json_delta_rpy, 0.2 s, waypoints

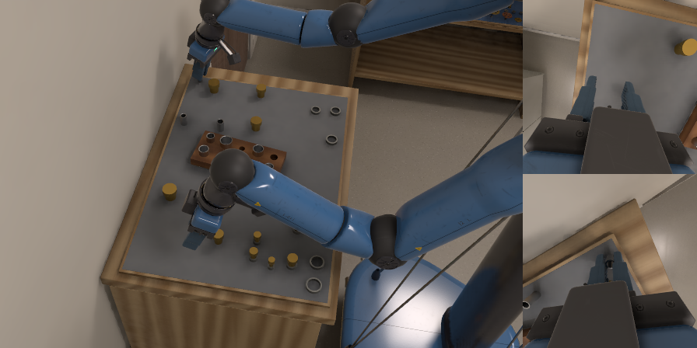R 744 -325 42, 23 -8 -97, -32 -95 0, 13. L 628 216 112, 34 0 -94, 0 -100 0, 40. Base. Camera 435 811 1070, 7 -62 -78, -99 -16 4

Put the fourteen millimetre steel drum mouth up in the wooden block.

{"right": {"position": {"x": 0.3, "y": 0.0, "z": 1.5}, "grip": 0.08}, "left": {"position": {"x": -0.1, "y": 0.0, "z": -0.1}}, "base": {"forward": -0.1, "left": 0.2, "turn_left": 0.0}}
